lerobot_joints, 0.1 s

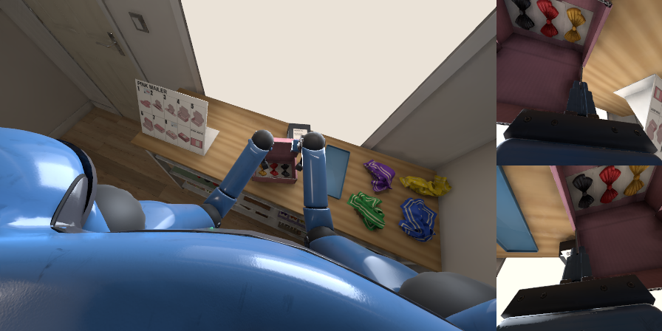R joints -14 13 98 -3 -84 6, 594 -100 165, 45 5 -89, -12 99 0, 2. L joints -23 11 101 -17 -90 35, 557 84 165, 44 13 -89, -27 96 1, 2. Torso joints 807. Camera 93 16 874, 45 11 -88, 24 -97 0
{"right_j1.pos": -14.0, "right_j2.pos": 12.7, "right_j3.pos": 98.2, "right_j4.pos": -3.3, "right_j5.pos": -83.9, "right_j6.pos": 6.4, "right_grip.pos": 2, "left_j1.pos": -22.9, "left_j2.pos": 10.6, "left_j3.pos": 101.1, "left_j4.pos": -16.8, "left_j5.pos": -90.0, "left_j6.pos": 35.3, "left_grip.pos": 2, "t1.pos": 807.0}

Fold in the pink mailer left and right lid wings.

{"right_j1.pos": -14.0, "right_j2.pos": 10.7, "right_j3.pos": 99.7, "right_j4.pos": -3.3, "right_j5.pos": -81.2, "right_j6.pos": 6.6, "right_grip.pos": 0, "left_j1.pos": -23.8, "left_j2.pos": 9.0, "left_j3.pos": 102.4, "left_j4.pos": -18.0, "left_j5.pos": -88.2, "left_j6.pos": 36.3, "left_grip.pos": 0, "t1.pos": 807.0}
